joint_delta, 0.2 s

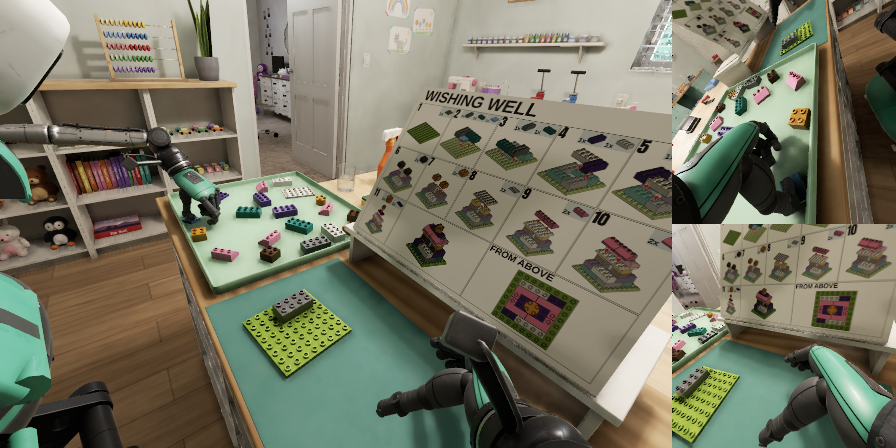R joints 91 108 -83 125 -51 32 -172, 462 -292 64, 0 70 -72, 100 0 0, 96, tips 15 -12 123, 21 106 124, 4 106 125, -13 107 122, -28 104 102. L joints 58 93 -47 109 122 -60 -61, 466 347 4, 0 1 -100, -39 92 1, 26, tips 16 -18 106, 16 -75 107, 6 -44 74, -10 -41 66, -21 -39 60. Torso joints 105. Camera 222 -382 393, 63 62 -48, 72 -70 4

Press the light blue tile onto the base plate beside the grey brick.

R500499501500499500501500 L500490501493495498501501t500501501i500500500m500500500r500500499l500500499
